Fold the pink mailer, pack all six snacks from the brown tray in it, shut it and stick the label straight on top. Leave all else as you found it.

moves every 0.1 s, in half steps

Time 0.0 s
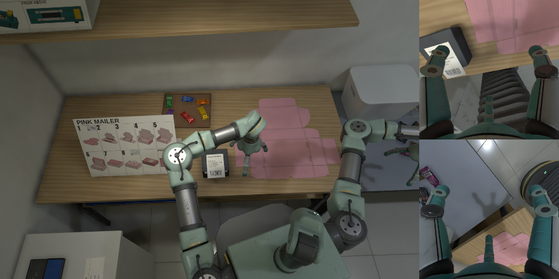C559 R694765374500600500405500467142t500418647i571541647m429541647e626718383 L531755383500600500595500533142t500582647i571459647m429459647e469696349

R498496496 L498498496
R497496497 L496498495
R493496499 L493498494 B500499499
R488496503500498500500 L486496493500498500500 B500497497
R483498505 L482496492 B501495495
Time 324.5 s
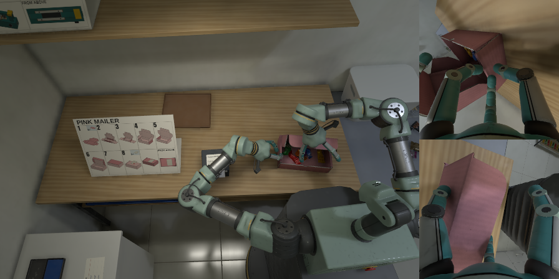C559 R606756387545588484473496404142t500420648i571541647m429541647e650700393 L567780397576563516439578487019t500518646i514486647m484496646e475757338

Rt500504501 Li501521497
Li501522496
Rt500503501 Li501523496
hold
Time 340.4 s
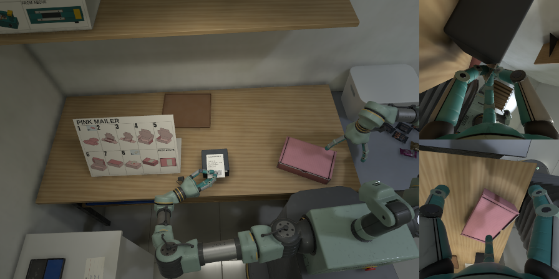C559 R635755393501600504461504408142t500418646i571541647m429541647e703712388 L494777371582511556456450574004t500510648i508496647m490494647e463733281

Lt500475484i471517476m526515479
Lt500468477i463522463m532517470
Lt500470478i465521464
Li466521465
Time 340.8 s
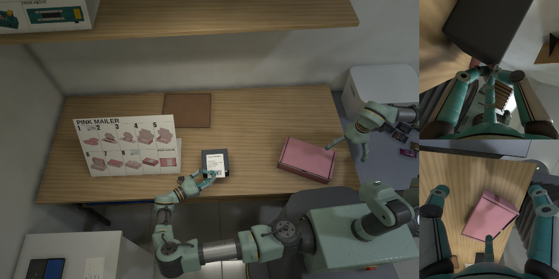C559 R635755393501600503461504408142t500418646i571541647m429541647e703712388 L494777371582510556456449574000t500507646i505496646m494499643e463733281

hold
hold
L501496488
L502492480
L503488468e504498472
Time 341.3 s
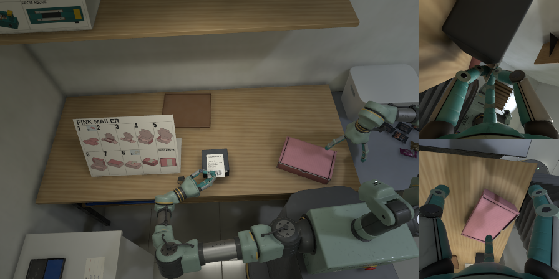C559 R635755394501600503461504408142t500418646i571541647m429541647e703712388 L494777371582511556456450574000t500507646i506498646m495500643e464733280

L502482457m529514473e506494462
L501476452e508496458
L504474457t500476483i470518473m524512480e510490463
L505466466t500479486i474516478m520510484e510488465
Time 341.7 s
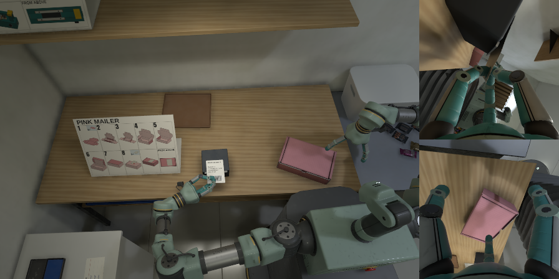C559 R635755393501600504461504408142t500418646i571541647m429541647e703712388 L494774363582511556456450574000t500507646i505497646m495499643e465732273

L504454470e511488462
L504440472e513486460
L506434473
L506450479
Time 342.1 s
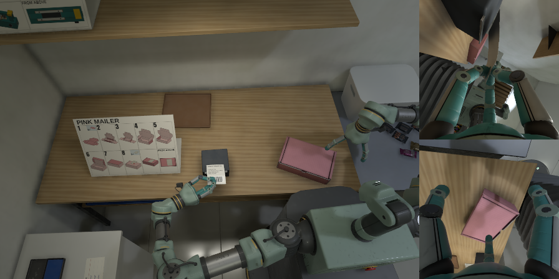C559 R635755393501600503461504408142t500418646i571541647m429541647e703712388 L495765359582511556456450574000t500507646i505496646m494499643e467729266

hold
R502498499
hold
hold
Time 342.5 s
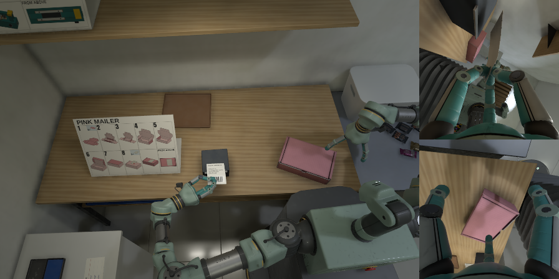C559 R635755393501600503461504408142t500418646i571541647m429541647e703712388 L495763358582511556456450575000t500507646i505496646m494499643e468728264

hold
L527494506498504499500
L558490514494506500500
L592488526491512502500
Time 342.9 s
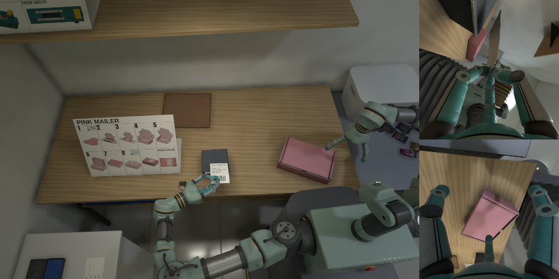C559 R635755393501600504461504408142t500418646i571541647m429541647e703712388 L500762360584512554458451576000t500507646i505496646m494499643e468728264

L615486535489514501500
L628486538487516501500
L632488539485516500500
L633488537485516500500t500477484i471518474m524512481
